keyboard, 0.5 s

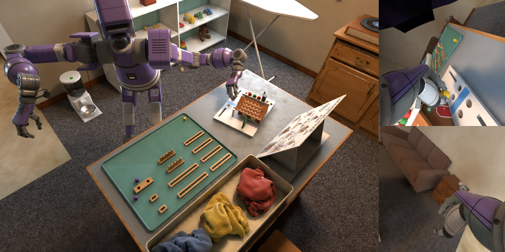R -694 814 675, 0 100 0, -41 0 -91, 34, tips 15 22 125, 24 71 126, 6 71 125, -10 40 66. L 251 914 1014, 27 87 -40, 65 14 75, 9, tips 14 -35 124, 24 -60 126, 6 -56 125, -10 -44 56. Base. Camera 1816, 0 76 65, 100 1 0

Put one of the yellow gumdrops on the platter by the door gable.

L> d30 f30 w9 x9 thumb -1 2 1 index 1 -1 0
